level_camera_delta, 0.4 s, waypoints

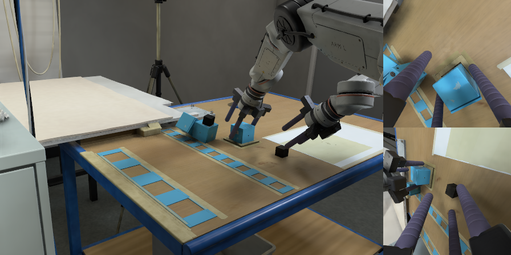R 320 367 1014, -44 71 55, 90 35 27, 58. L 172 398 1183, -28 89 36, 96 22 19, 88. Camera 435, 1 32 95, 100 -3 0

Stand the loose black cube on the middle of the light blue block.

R500500500 L507477491500501500499
